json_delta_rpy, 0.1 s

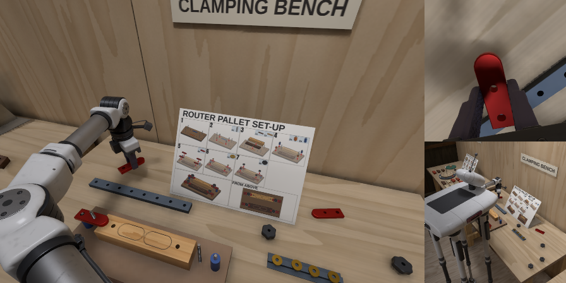R 805 290 77, 1 1 -100, -72 -70 -1, 30. Base. Head 0 37. Camera 257 0 582, 80 0 -60, 0 -100 0

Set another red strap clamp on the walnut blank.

{"arm": {"position": {"x": -0.8, "y": 0.8, "z": 2.1}, "grip": 0.00}}
